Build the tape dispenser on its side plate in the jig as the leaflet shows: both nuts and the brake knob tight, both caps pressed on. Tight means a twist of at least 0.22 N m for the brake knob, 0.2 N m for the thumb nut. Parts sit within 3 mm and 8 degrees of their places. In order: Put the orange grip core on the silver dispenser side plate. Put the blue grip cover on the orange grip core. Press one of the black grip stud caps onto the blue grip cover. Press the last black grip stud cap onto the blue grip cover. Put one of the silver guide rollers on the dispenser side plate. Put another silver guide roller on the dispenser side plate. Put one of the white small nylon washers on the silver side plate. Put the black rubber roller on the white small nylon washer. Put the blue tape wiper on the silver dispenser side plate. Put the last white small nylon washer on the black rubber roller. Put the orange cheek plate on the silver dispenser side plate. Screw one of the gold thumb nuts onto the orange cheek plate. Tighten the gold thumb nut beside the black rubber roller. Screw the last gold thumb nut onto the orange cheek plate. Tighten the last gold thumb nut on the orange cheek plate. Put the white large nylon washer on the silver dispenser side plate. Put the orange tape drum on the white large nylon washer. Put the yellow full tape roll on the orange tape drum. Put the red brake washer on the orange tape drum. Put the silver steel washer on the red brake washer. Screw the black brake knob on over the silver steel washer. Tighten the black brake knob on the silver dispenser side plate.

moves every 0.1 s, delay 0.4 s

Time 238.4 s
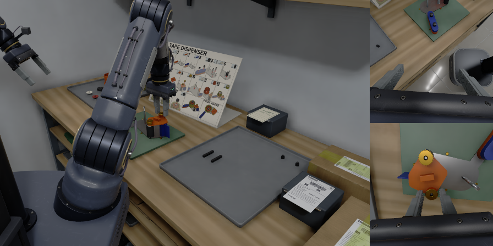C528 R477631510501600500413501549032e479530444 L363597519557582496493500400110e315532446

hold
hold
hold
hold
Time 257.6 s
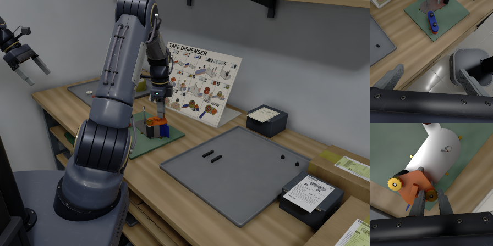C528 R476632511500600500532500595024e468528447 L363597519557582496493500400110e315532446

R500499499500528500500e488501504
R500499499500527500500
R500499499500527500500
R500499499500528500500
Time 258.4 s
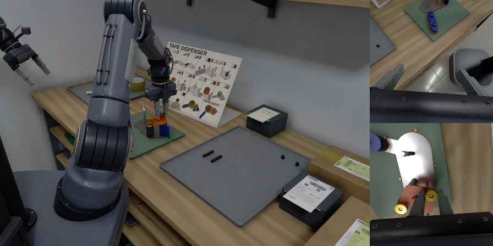C528 R476632511500600500589500546024e460528449 L363597519557582496493500400110e315532446

R501499499500527500500
R501499499500527500500
R501499499500527500500e487503505
R501499499500522500500
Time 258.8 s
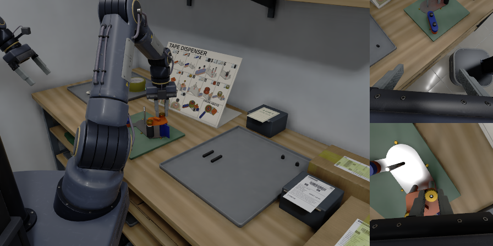C528 R477632511500600500600500502024e457528450 L363597519557582496493500400110e315532446

R500499499500516500500
R500499499500509500500
hold
hold
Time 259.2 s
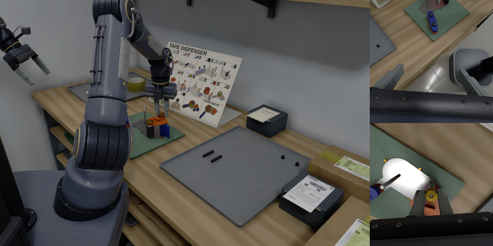C528 R477632511500600500594500467024e452529451 L363597519557582496493500400110e315532446

R500499499500504500500
R500499499500508500500
R500499499500513500500
R500498499500516500500
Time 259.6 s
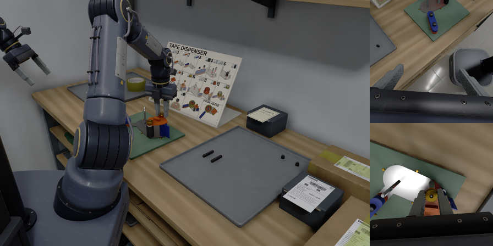C528 R477632511500600500591500459024e452529451 L363597519557582496493500400110e315532446

R500498499500518500500
R500498499500519500500
R500499499500519500500
R500499499500519500500
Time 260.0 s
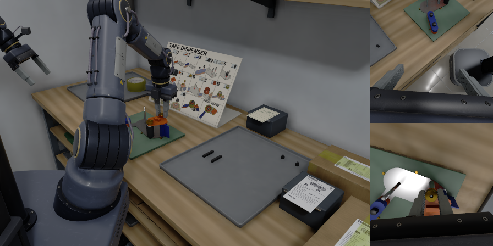C528 R477632511500600500585500448024e450529452 L363597519557582496493500400110e315532446

R500499500500519500500
R500499500500518500500
R499499500500518500500
R499499500501518500500
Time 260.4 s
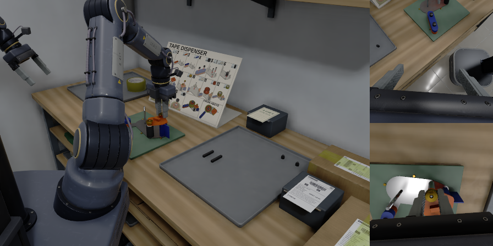C528 R477632510500600500566500425024e447530452 L363597519557582496493500400110e315532446

R499499499501519500500
R499499498500519500500
R499499499500519500500e490506504
R500499499500518500500e490506504
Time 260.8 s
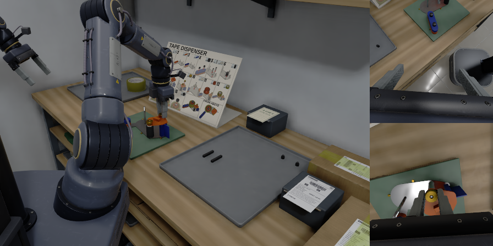C528 R477632511500600500545500411024e445531453 L363597519557582496493500400110e315532446

R500499499500519500500
R501499500500519500500
R501499500500515500500
R501499500501510500500
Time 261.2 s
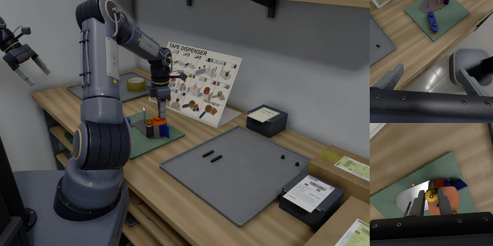C528 R477632510500600500521500402024e441532454 L363597519557582496493500400110e315532446

R500499500501506500500
hold
hold
R500499500500501500500
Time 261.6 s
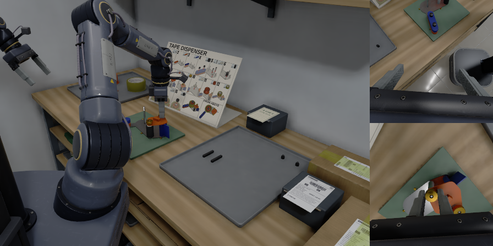C528 R477632511500600500501500400024e439533455 L363597519557582496493500400110e315532446

R500499500500503500500
R501499500500505500500
R500499499501506500500
R500499499501506500500
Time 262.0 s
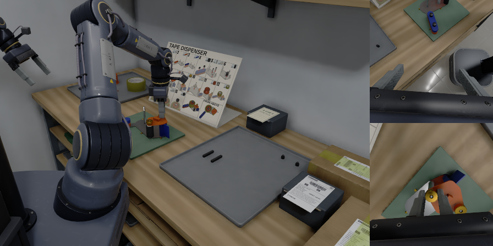C528 R477632510500600500497500400024e439533455 L363597519557582496493500400110e315532446

R500499499500506500500
R500499499500506500500
hold
R500499499500503500500
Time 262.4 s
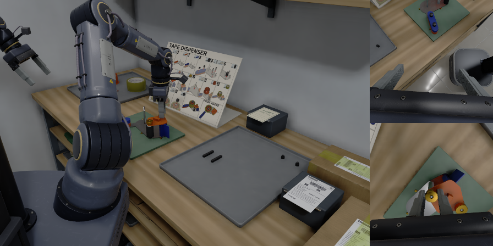C528 R477632510500600500491500400024e438533455 L363597519557582496493500400110e315532446

hold
hold
R500499499501500501515
R500499499501500501506
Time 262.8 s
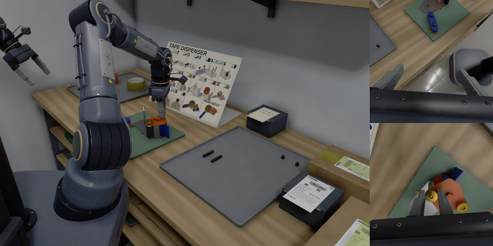C528 R477632510500600500486500401024e438534455 L363597519557582496493500400110e315532446

R500499499500501500500
hold
R500499499500500500500
hold
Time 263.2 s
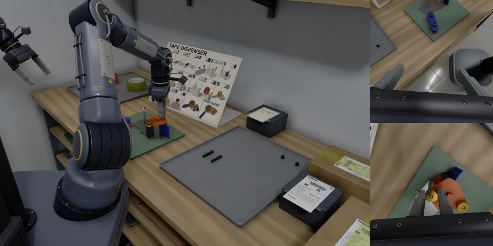C528 R477632510500600500485500401024e438534455 L363597519557582496493500400110e315532446

hold
hold
hold
R501498499
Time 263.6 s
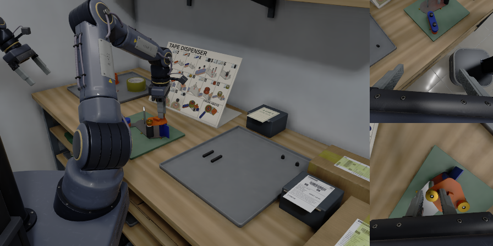C528 R477632510500600500484500401030e438534455 L363597519557582496493500400110e315532446

R501495499
R501489499
R500484498
R501479496500499500500
R503477492500498500500
R508477486500496500500
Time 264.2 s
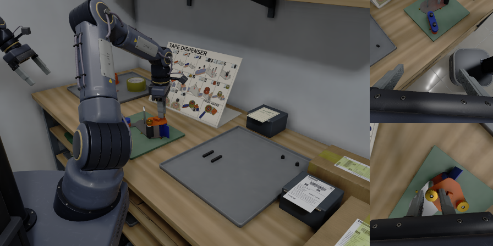C528 R477630510500600500484500401030e438533454 L363597519557582496493500400110e315532446

R513479479500494500500
R518479470500492500500e509482478
R521479464500490500500
R521478461500489500500
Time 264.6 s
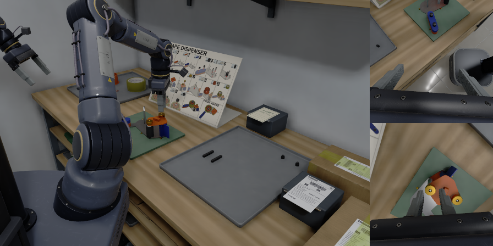C528 R478621507500600500487500401030e439528449 L363597519557582496493500400110e315532446

R521478462500489500500
R522479461499489500500
R524479460499489500500
R523479461500489500500
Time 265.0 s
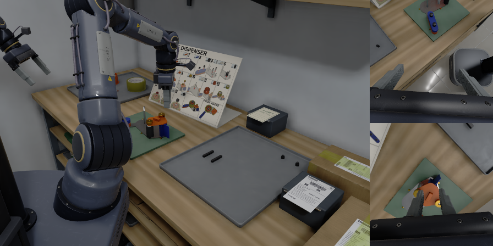C528 R486613494500600501501501400030e444519437 L363597519557582496493500400110e315532446

R522479462500489500500e519489461
R520480465499490499500
R516483470499491499500
R511488478499494500500
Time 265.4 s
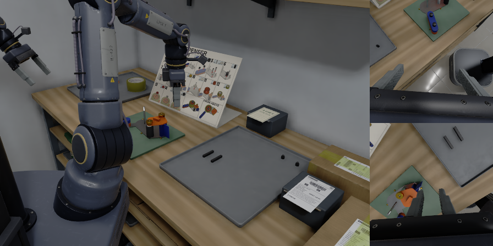C528 R495604478500600501517501401030e453512420 L363597519557582496493500400110e315532446

R507492484500496500500
R504496491
hold
hold
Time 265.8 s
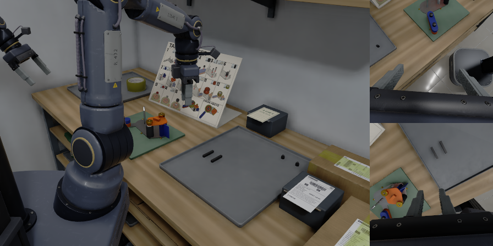C528 R502597466500600501529501404030e458510407 L363597519557582496493500400110e315532446

hold
B500501499
B500503494
B500507487
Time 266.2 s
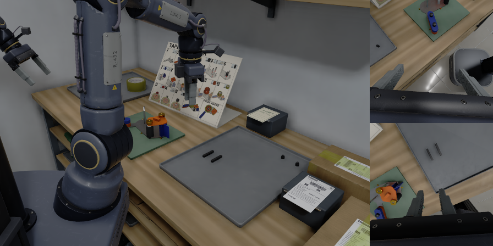C528 R503596464500600501531501405030e458510406 L363597519557582496493500400110e315532446

B501511480
B501514473
B502518465
B502521459
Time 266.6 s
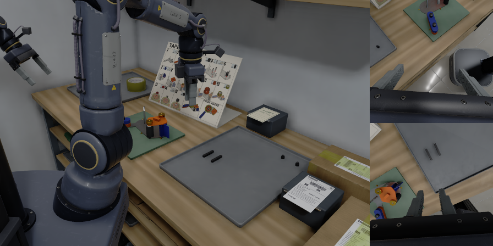C528 R503596461500600500528500404030e457510405 L365597520557582494490500400110e315532448

B502525452
B503527447
B503530441
B504533435
